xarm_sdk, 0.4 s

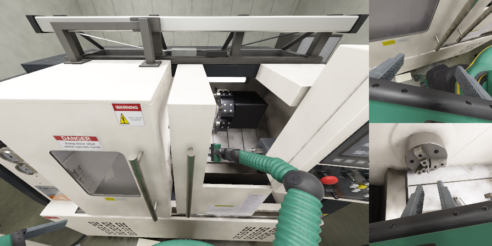R 687 -105 1226, 53 70 -49, 67 1 74, 30. L 189 383 1393, 47 -43 -77, -52 -84 15, 110. Base. Head 1 39. Camera 118 1 1929, 78 2 -63, 3 -100 0
right.set_servo_cartesian([686.7, -105.4, 1226.1, 123.6, -27.6, 125.8])
right.set_gripper_position(232)
left.set_servo_cartesian([189.4, 382.9, 1392.8, 169.0, -38.2, -25.2])
left.set_gripper_position(850)
base.move(0.0, 0.0, 0.0)
head.move(1.5, 38.6)

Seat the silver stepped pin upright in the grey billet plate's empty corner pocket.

right.set_servo_cartesian([738.2, -66.4, 1165.9, 121.2, -29.7, 129.2])
left.set_servo_cartesian([189.9, 383.5, 1392.5, 168.9, -38.2, -25.1])
base.move(0.0, 0.2, 0.0)
